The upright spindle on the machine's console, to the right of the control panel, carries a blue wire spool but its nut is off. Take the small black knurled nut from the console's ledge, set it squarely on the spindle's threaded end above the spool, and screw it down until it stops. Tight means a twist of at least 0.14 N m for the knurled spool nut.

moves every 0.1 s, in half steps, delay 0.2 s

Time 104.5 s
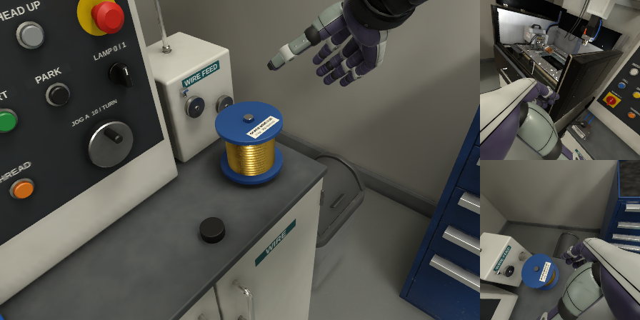C541 R518564368429567520559542569093t515490622i521603619m504605623r487605619l472601598e611502361 L473552237480559578594489533093t515510622i521397619m504395623r487394619l472399598e524579152

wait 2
Ri501500500r500493502l500498501
Ri502500500m501500500r500464501l501481507
Rm502500500r501442485l504457503
Rm502500500r503440464l509440482
Ri501500500r504463462l509453467
Rr503485473
Rl502495488
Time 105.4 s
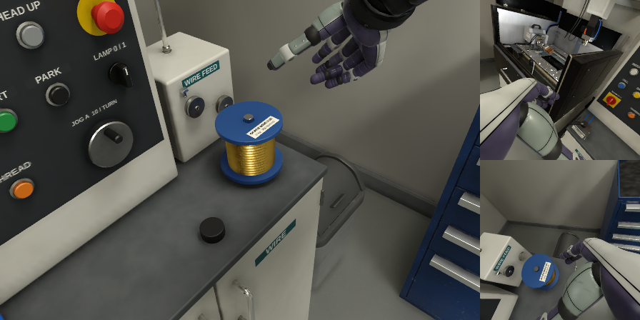C541 R518564368429567520559542569093t515490622i523603619m506605623r489546606l475557602e611502361 L473552237480559578594489533093t515510622i521397619m504395623r487394619l472399598e524579152

Rr500499495l502498494
R496504501502494498500t500504500i500497501m500496500r500500497e496512511
R486512502505484495500t500507500i500494502m500493500e489530531
R473522502510472490500t500510500i500491503m500490500e477548549
R463532504515460486500t500511500i500492502m500489500e471554552
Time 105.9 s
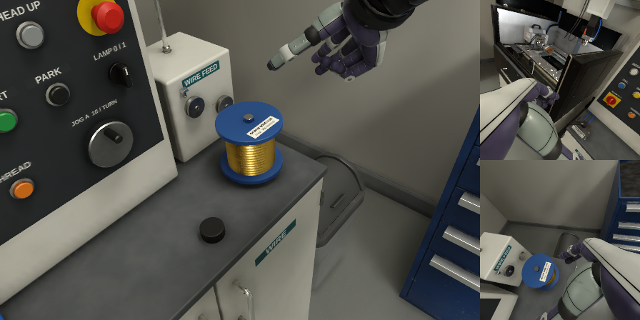C541 R517564368429567519558542570093t515491622i524603619m506604623r491532579l481532571e611503362 L473552237480559578594489533093t515510622i521397619m504395623r487394619l472399598e524579152

R457536503517454485500t500504500i500496501m500495500e469538537
R456536499519452485500t500504500i500496501m500496500
R456536497519452483500t499500500i500496501m500499500
R456536497517454483500t500508500i500493501m500496500r500499498l501500499
R456538497517454485500t500500499i500499500m500499500r500499500l500501500
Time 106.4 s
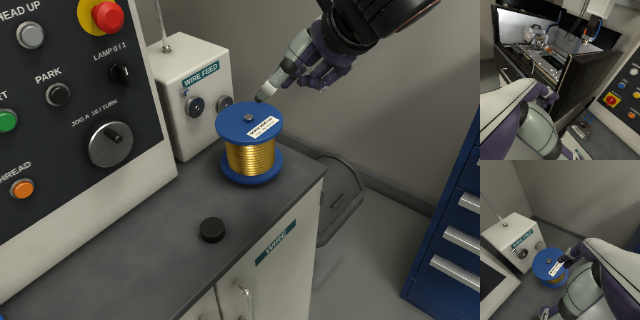C541 R507573368434575503532525591075t515502622i524593622m506592623r491532578l482532571e604513373 L473552237480559578594489533093t515510622i521397619m504395623r487394619l472399598e524579152

R456538495517452485500t500503500i500499500m500498500 L502498500
R457536493517452485500t500498500i500502500m500501500
R457538489517452485500l501500501
R460538487517452485500t500499500i500501500
R460538487517452485500r500500499
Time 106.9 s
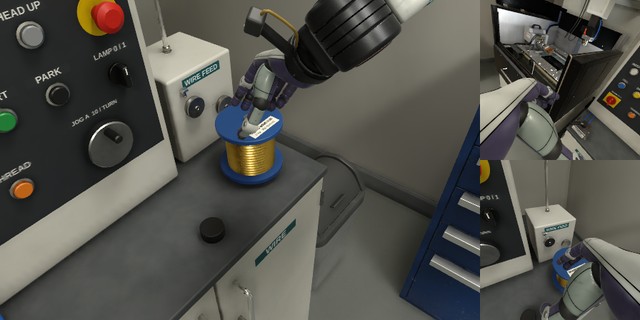C541 R496584366449585489491507599068t515506622i524589623m506590623r492531578l481533570e594517377 L473552237480559578594489533093t515510622i521397619m504395623r487394619l472399598e524579152

R460538483517452485500
R461540481517454485500
R465542480517454485500
R467544480517452485500
R469544479517452485500
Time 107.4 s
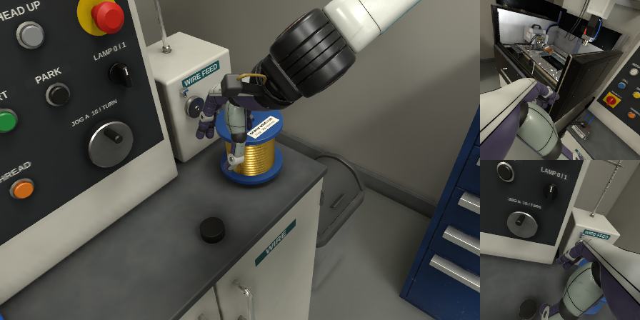C541 R485595362469594485448497586070t515505622i524590623m506590623r492531578l482532571e584523381 L473551237480559578594489533093t515510622i521397619m504395623r487394619l472399598e524579152

R473546477517452485500e457522503
R477548478517452485500
R481550479517454485500
R485548483515458486500
R490542488512466488500
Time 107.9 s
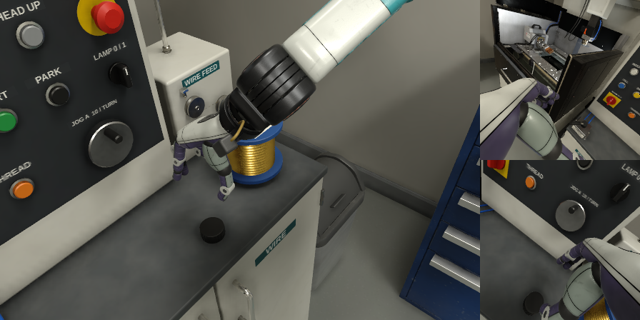C541 R478608356490599492415496553070t515505622i524590623m506590623r492531578l482532571e572530383 L473552237480559578594489533093t515510622i521397619m504395623r487394619l472399598e524579152

R495538491507478493500
R499538494
R500530498
R498514500
hold
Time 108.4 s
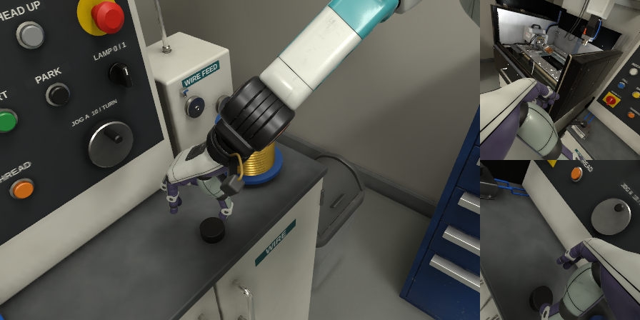C541 R476620354500600500404500529070t515505622i524590623m506590623r492531578l482532571e564534382 L473551238480559578594489533093t515510622i521397619m504395623r487394619l472399598e524579153

hold
hold
hold
hold
R504498501
hold
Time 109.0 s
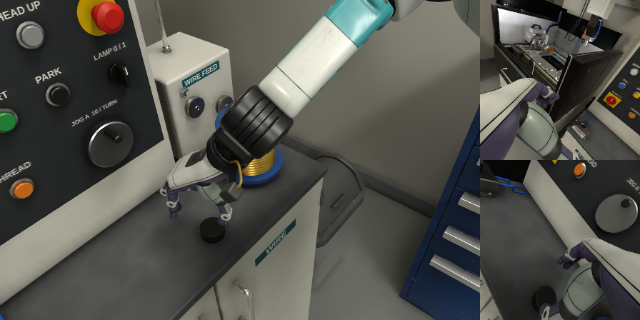C541 R475622354500600500404500529070t515505622i524590623m506590623r492531578l482532571e563535382 L473552237480559578594489533093t515510622i521397619m504395623r487394619l472399598e524579152

hold
hold
R511508506t500502500i500499500m500498500
R522520512i500498500m501500500
R521532510t500510500i500496501m500495500r500500498l500500499
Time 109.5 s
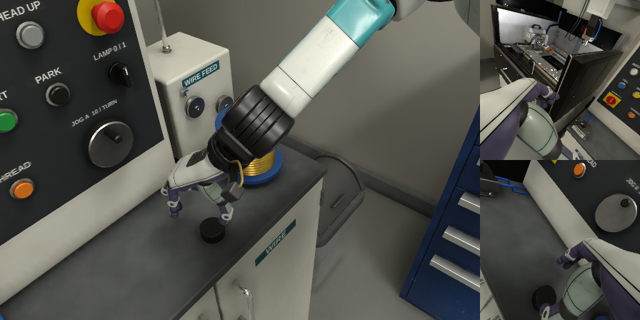C541 R476622354500600500404500530070t515505622i524590623m506590623r492531578l482532571e564535383 L473552237480559578594489533093t515510622i521397619m504395623r487394619l472399598e524579152

R513540506t500501500i500498500m500499500r500500499l501500500
R506540503t500501500i500498500m500499500l501500500
R502532500t501511499i499492500m500494499r500500497l501500498
R502524500t500498500i500502500m500499500r499500500l500500501
R502516500t500501500i500501500m500498500l500500501
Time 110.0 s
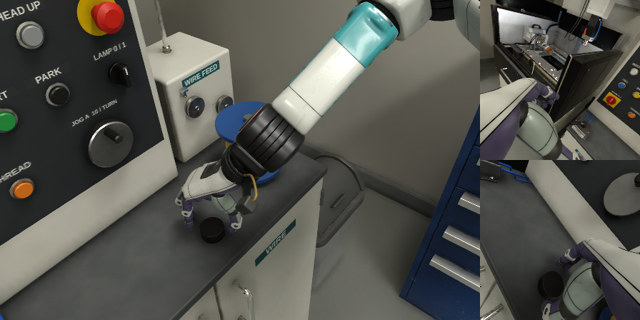C541 R480631356500600500404500530062t515510622i524585623m506588623r492531578l482532570e567543385 L473552237480559578594489533093t515510622i521397619m504395623r487394619l472399598e524579152

R500508500t500494500i500503499m500502500r500500501
R500502500t500497500m500501500
Ri500501500
L502498500
R500500500
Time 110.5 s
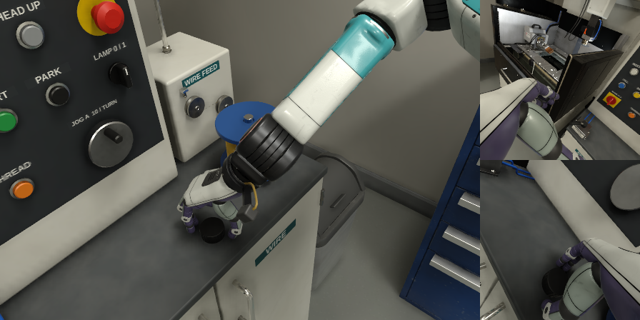C541 R480635356500600500404500530061t515510622i523585623m506586623r491531578l482532570e566547386 L473552237480559578594489533093t515510622i521397619m504395623r487394619l472399598e524579152

R500500500
R500498500t500502500i500499500m500498500
Rt500505500i500496500m500495500
Rt500509500i500493500m500492500
Rt500510500i500491500m500490500
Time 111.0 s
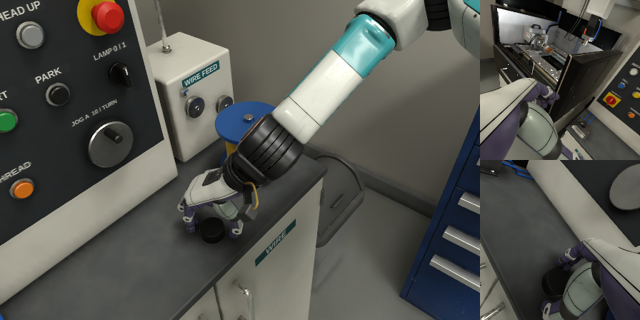C541 R480634356500600500405500530060t515510622i523585623m506585623r491531578l482532570e566547386 L473551238480559578594489533093t515510622i521397619m504395623r487394619l472399598e524579153

Rt500508500i500490500m500489500
Rt500505500i500491500m500489500 L502500498
Rt500497500i500493500m500499500
Rt500499499i500497499m500499499
Rt501509497i500495499m500496498r500499497l501500498
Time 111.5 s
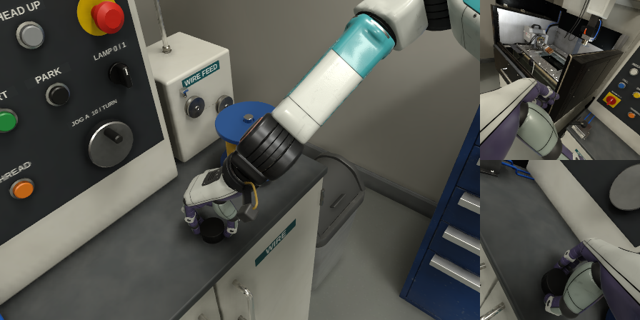C541 R480634356500600500404500530039t515519623i524573623m506572623r491531578l482532570e566547386 L473552237480559578594489533093t515510622i521397619m504395623r487394619l472399598e524579152

Rt502514497i499495499m500493498r500499496l502499496
Rt501510498i499496500m500495499r500499496
Rt501511498i499494499m500494498r500499496l502499496
Rr500499496l501499496
Rt501514497i499490499m500491498r500499496l501499496
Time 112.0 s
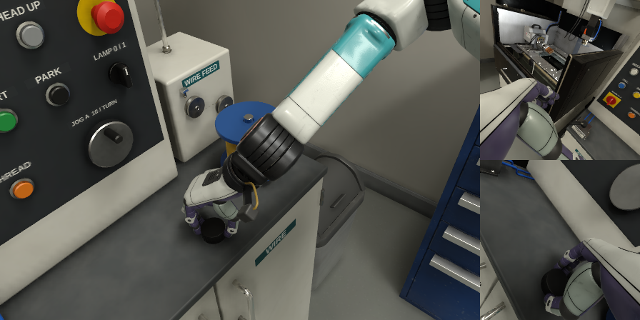C541 R480635356500600500404500530038t516519621i523572623m506571623r492530575l483531566e566547386 L473552237480559578594489533093t515510622i521397619m504395623r487394619l472399598e524579152

Rt501515497r500499496l501500496
Rr500499496l501500497
Ri499492499r500499496l500500498
Rr500499496l500500498
hold
hold
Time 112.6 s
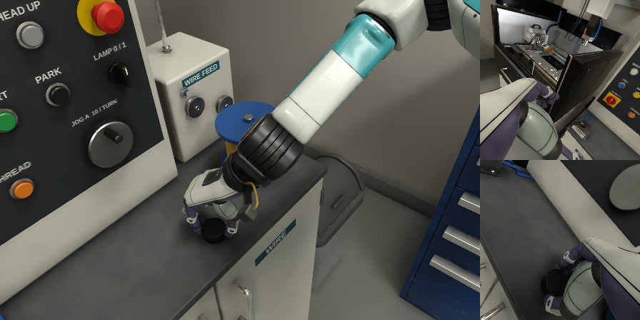C541 R480634356500600500404500530037t515518622i524571623m507570623r492528568l483530559e566547386 L473552237480559578594489533093t515510622i521397619m504395623r487394619l472399598e524579152

R502480500r500500497l500501499
R502456500500498500500
R501426504500496500500
R504404511500494500500
R509396518502494500500t501516496i499491498r500501498
R512400522500494498500t501518496m499491497
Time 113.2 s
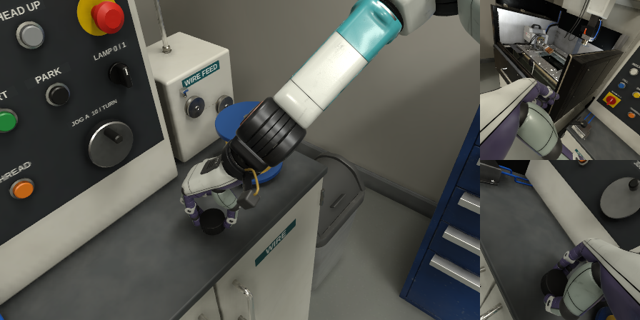C541 R480626356500600500404500528037t515518622i524571623m507570623r492528565l483531557e568538384 L473552238480559578594489533093t515510622i521397619m504395623r487394619l472399598e524580152

R510418524t501520495i499490498m499490497e523408457
R507438519500498500500t502522495i499489498m500489497e518434465
R504468511500498500500
hold
Rm499489496
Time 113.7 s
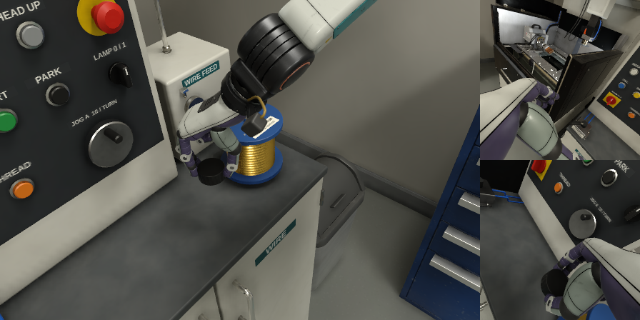C541 R482602362500600500403500524036t515519622i524570623m506570623r492529564l483531557e575513375 L473552237480559578594489533093t515510622i521397619m504395623r487394619l472399598e524579152

hold
R503496505
R514488527500498500500
R523480555500496500500
R534480577500494500500
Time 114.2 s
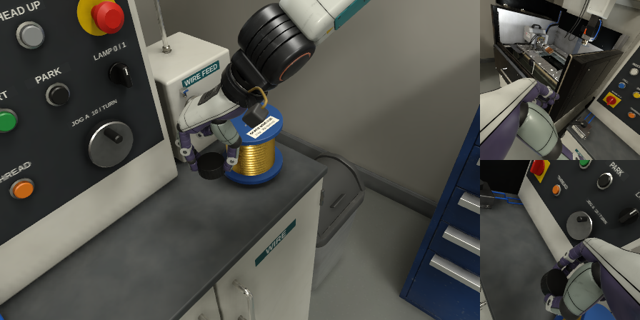C541 R483601363500600500403500524036t515519622i524570623m506570623r492529564l483531557e575511374 L473552237480559578594489533093t515510622i521397619m504395623r487394619l472399598e524579152

R539484592500494500500
R540492598500494500500
R541500592500494498500
R531502566502494498500
R519502542e531544520
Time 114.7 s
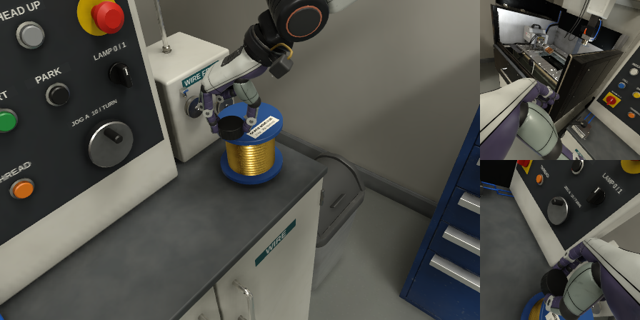C541 R491597384499600499402500519036t515519622i524570623m506570623r492529564l483531557e589513375 L473552237480559578594489532093t515510622i521397619m504395623r487394619l472399598e524580152

R515504531e538574529
R510506524500498500500e536586528
R507508517e521570520
R504506511e514556515
R507504509e516564513
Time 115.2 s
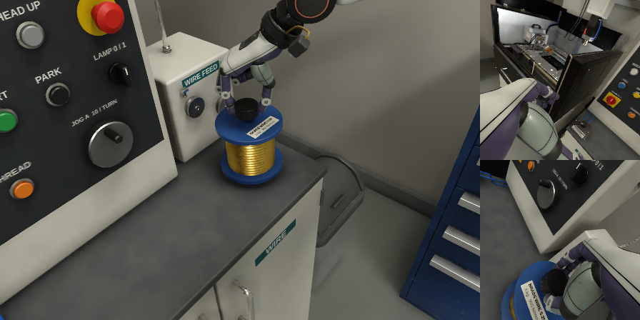C541 R497598396500600500401500516036t516519622i524570623m506570623r492529564l483531557e600531382 L473552238480559578594489532093t515510622i521397619m504395623r487394619l472398598e524580152

R505506509e510580514
Re507564509
hold
hold
R500498498
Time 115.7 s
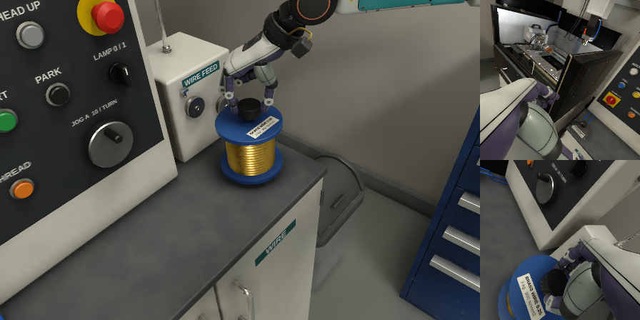C541 R498600399500600500401500516036t516519622i524570623m506570623r492529564l483531557e603548386 L473552238480559578594489533093t515510622i521397619m504395623r487394619l472399598e524580152

hold
R498504500
R498508500
R498508502t501521494i498488498
R500506502
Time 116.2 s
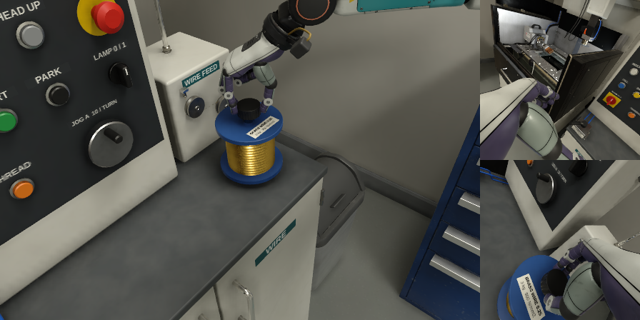C541 R497600399500600500401500516036t516519622i524570623m506570623r492529564l483531557e603549386 L473552237480559578594489533093t515510622i521397619m504395623r487394619l472399598e524580152

R500506500
R502506498
R502504500
R502504500
R500502500
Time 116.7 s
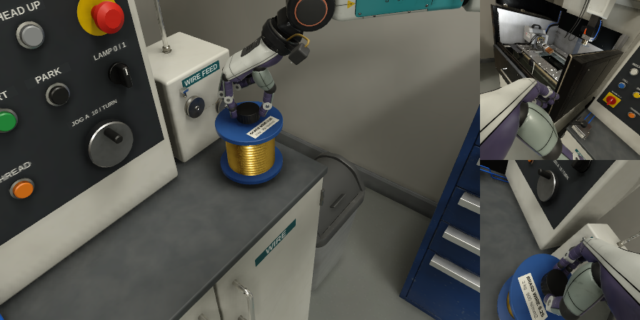C541 R497603399500600500401500516036t515519622i524570623m506570623r492529564l483531557e602549386 L473552237480559578594489533093t515510622i521397619m504395623r487394619l472399598e524580152

hold
Rt501520495
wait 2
R502502500500520500500
R502502502500552500500e498494500
R502502502500574498500t502521495
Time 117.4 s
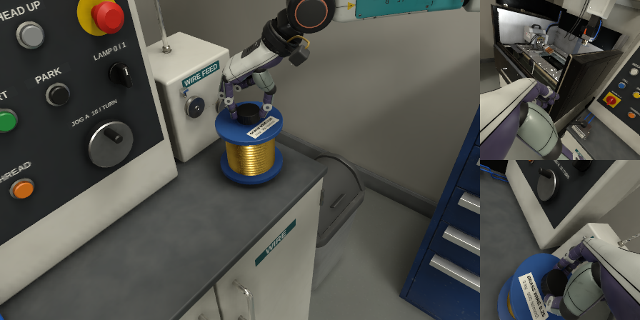C541 R497603399500600500401500516036t515519622i524570623m506570623r492529564l483531557e602549386 L473552237480559578594489533093t515510622i521397619m504395623r487394619l472398598e524580152

R504502503500584500500
R504502503500588500500
R504502501500590500500e446520509
R504502501502590500500
R504502501502590498500
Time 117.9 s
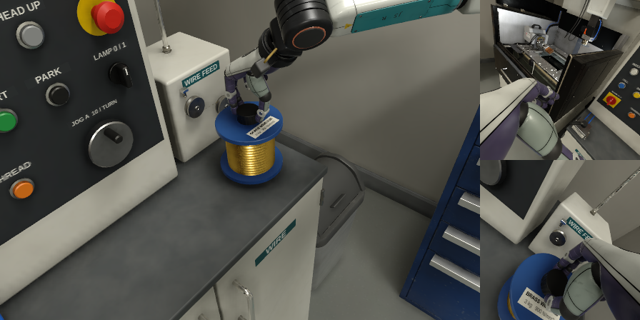C541 R497603399500600499431500572036t515519622i524570623m506570623r492529564l483531557e598548387 L473552237480559578594489533093t515510622i521397619m504395623r487394619l472398598e524579152

R504502501500590498500
R504502499500590498500
R504500499500576498500
R502500498500542498500
hold
